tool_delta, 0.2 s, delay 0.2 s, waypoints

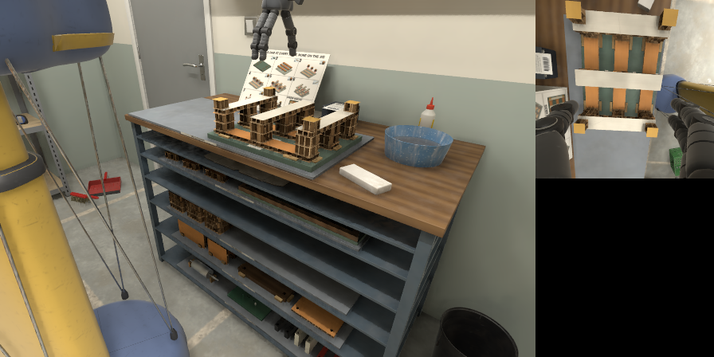R 29 83 1022, -1 100 0, -63 -1 -78, 151, tips 0 -88 177, 15 86 178, -15 86 178. Base. Camera 1267, 0 46 89, 100 -1 0

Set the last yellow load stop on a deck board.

R521485492500501500498t500501499i500500500m500500500 B500500500
